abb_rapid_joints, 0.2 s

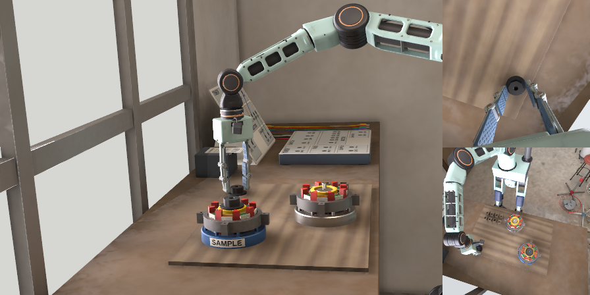R joints 19 71 41 57 -43 65 -110, 686 -17 40, 0 0 -100, 79 61 0, 47. Torso joints 380. Base. Camera 272 1652 495, 26 -95 -20, -97 -25 -6
MoveAbsJ [19.3,71.4,41.1,56.5,-43.3,65.3,-109.7], vmax, fine, tool0;
g_MoveTo 46.8;
Set_torso [379.5];
Set_base [0.0,0.0,0.0];

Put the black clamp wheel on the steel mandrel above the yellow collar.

MoveAbsJ [19.4,71.4,41.1,56.6,-43.3,65.3,-109.7], vmax, fine, tool0;
g_MoveTo 21.8;
